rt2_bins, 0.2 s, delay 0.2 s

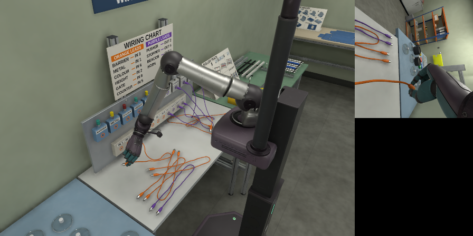R 486 340 146, 34 47 -81, -71 70 11, 2, tips 13 35 124, 16 59 125, 6 45 63, -10 42 56, -22 41 51. Base. Camera -252 930 1055, 49 -66 -58, -81 -59 0

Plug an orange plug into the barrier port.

0 131 127 151 130 130 76 255 128 128 128 128 129 128 128 128 128 128 128 128 128 128 128 128 128 128
